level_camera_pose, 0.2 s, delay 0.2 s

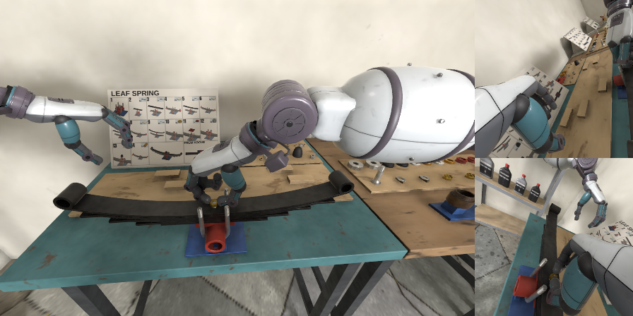R -53 301 305, -7 100 2, -97 -7 25, 4, tips 23 40 133, 27 73 136, 9 55 82. L -335 232 428, 19 97 18, -69 26 -68, 57, tips 21 -19 153, 30 -97 155, 6 -96 155. Base. Head -4 31. Camera 401, 0 52 86, 100 0 0
R487575326493600502403493525004t500500500i500500500m500500500 L416558357519597518431526432057t500500500i500500500m500500500 B500500500 E500500

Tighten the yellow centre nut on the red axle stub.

R487576326493600501403493525008t500497500i500502500m500500501
